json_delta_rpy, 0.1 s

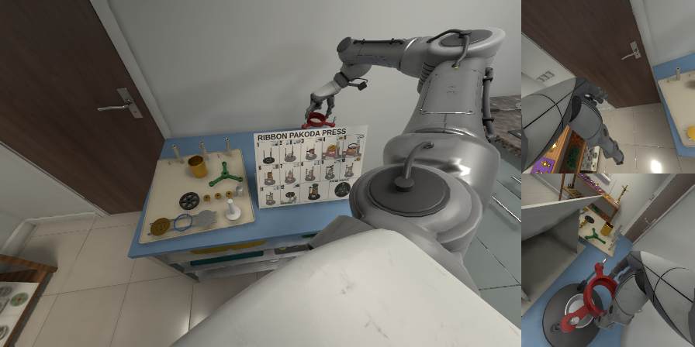R 538 -649 201, 0 0 -100, 48 88 0, 54, tips 11 3 134, 16 96 136, 7 49 68, -11 46 60. L 583 313 465, 0 0 -100, -100 0 0, 104, tips 9 10 133, 25 -112 135, 7 -113 135, -11 -113 131. Base. Head -35 50. Camera 118 -46 642, 52 -36 -77, -57 -82 0

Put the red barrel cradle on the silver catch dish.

{"right": {"position": {"x": 0.9, "y": 0.0, "z": -16.4}, "grip": 0.37}, "left": {"position": {"x": 0.3, "y": -0.3, "z": -0.1}}}
